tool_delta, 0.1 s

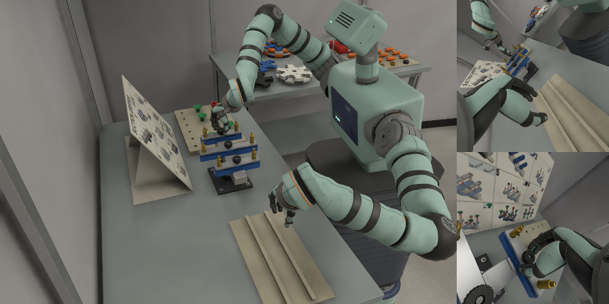R -45 624 996, 0 100 0, -61 0 79, 33, tips 12 16 104, 18 62 105, 3 62 106. L 110 611 584, -1 100 0, 31 0 -95, 36, tips 13 -15 104, 18 -64 105, 3 -63 105. Base. Camera 750, -2 58 81, 100 3 0

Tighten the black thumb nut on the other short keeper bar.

R500500499500500492501t500499500i500500500m500500500 L500500500500500500501t500500500 B500500500
